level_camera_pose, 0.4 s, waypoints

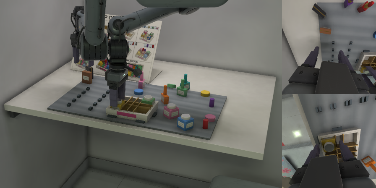R -71 699 1535, 0 100 0, 32 0 95, 66. L -231 634 1781, 0 100 0, 87 0 -49, 66. Base. Camera 767, 1 40 92, 100 -3 0
R482675634500600500532500595066 L442659695500600500587500451066 B500500500

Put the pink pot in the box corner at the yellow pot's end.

R482670634500600500533500594066
